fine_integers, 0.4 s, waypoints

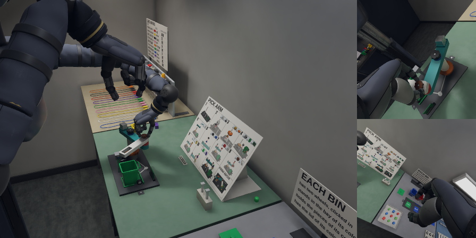R 420 -300 557, 0 0 -100, 98 19 0, 23, tips 14 21 124, 15 74 125, 6 43 74, -10 40 66, -21 39 59. L 473 130 189, -2 0 -100, 99 -16 -1, 10, tips 17 -30 124, 15 -66 126, 7 -45 63, -10 -43 56, -22 -42 51. Base. Camera 426 -872 788, 17 87 -47, 98 -18 1
41980,-30048,55702,-19947,-24260,-35,2276,1448,2072,12414,1476,7363,12507,636,4333,7402,-983,3992,6572,-2107,3870,5926,47256,13027,18865,-23867,-20278,181,1022,1700,-3006,12398,1541,-6559,12579,666,-4497,6282,-1010,-4333,5570,-2214,-4212,5095,0,0,0

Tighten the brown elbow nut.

42042,-30057,55676,-19946,-24256,-29,2317,1457,2058,12415,1475,7332,12506,630,4368,7344,-989,3996,6567,-2078,3860,5923,47308,13019,18812,-23917,-20215,173,2664,1550,-1652,12384,1518,-7834,12563,666,-4397,6732,-1010,-4183,5970,-2164,-4062,5395,19,1,-2
